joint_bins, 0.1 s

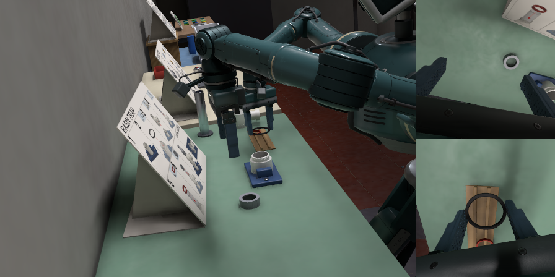R joints -8 107 8 132 -78 79 -60, 311 -339 67, 0 -1 -100, 97 22 0, 57. L joints 116 26 -95 87 -67 98 -118, 463 91 205, 0 0 -100, 0 -100 0, 110. Torso joints 305. Base. Camera 580 1056 569, -7 -94 -34, -98 13 -15

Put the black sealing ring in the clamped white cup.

112 146 145 128 138 117 138 108 128 128 128 128 128 128 128 255 128 128 128 128
